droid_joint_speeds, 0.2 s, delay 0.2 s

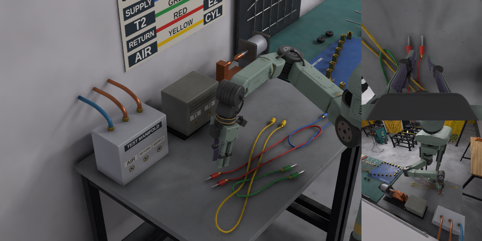R joints 24 97 -75 121 -80 91 -155, 555 281 873, 4 16 -99, 96 -28 0, 29. Torso joints 577. Base. Camera -281 1348 2048, 55 -58 -60, -75 -66 -4

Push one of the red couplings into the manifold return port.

[0.03, -0.11, -0.19, 0.08, -0.21, -0.13, 0.02, 0.75, 0.000, 0.000, 0.000, 0.00]
